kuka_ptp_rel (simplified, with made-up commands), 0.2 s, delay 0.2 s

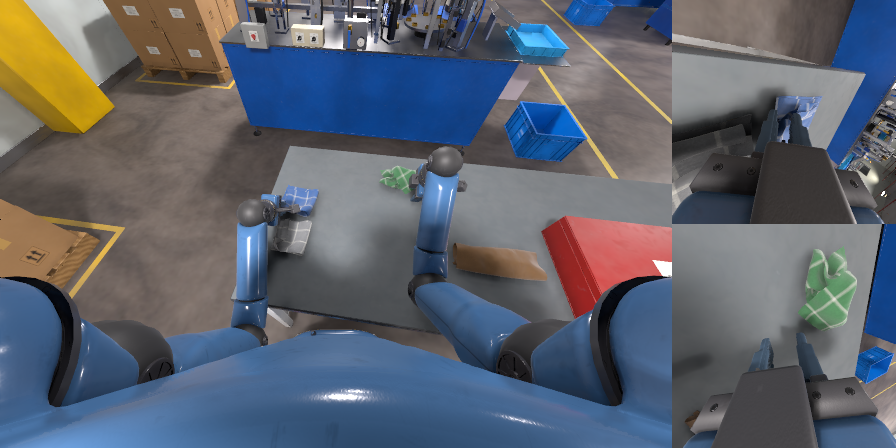R joints 6 23 110 0 -111 -89, 590 -271 893, 36 -4 -93, 92 -12 36, 35. L joints 0 3 117 5 -80 83, 574 196 832, 64 -9 -76, 75 -11 65, 20. Torso joints 570. Base. Head 0 58. Camera 99 0 1482, 53 0 -85, 0 -100 0

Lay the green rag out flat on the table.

R: PTP_REL {A1 -0.01, A2 0.02, A3 -0.07, A4 -0.01, A5 0.03, A6 0.01}
L: PTP_REL {A1 0.97, A2 -0.07, A3 2.48, A4 0.60, A5 -2.50, A6 -0.59}
L: GRIP(22.9)
